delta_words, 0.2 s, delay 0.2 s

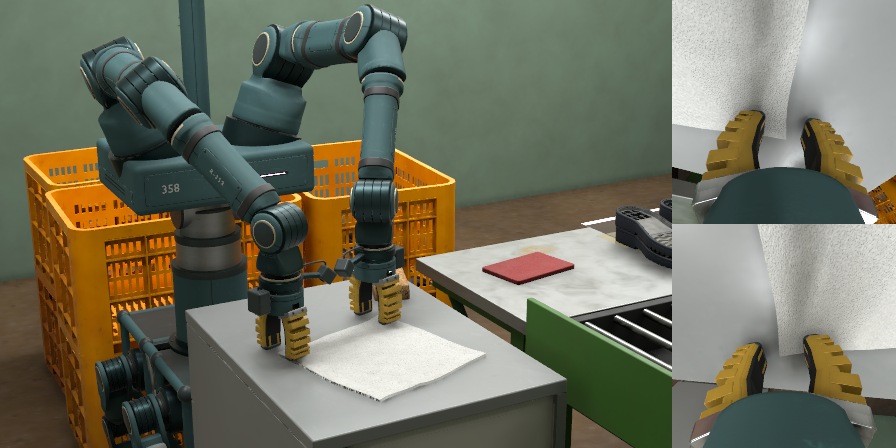R -99 705 1644, 0 100 0, 67 0 -74, 42. L 52 704 1782, 0 100 0, -67 0 74, 41. Camera 722, -1 29 96, 100 2 0

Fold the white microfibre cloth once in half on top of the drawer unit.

R down 6 tipaway 0 close 2 L down 7 tipaway 0 close 2
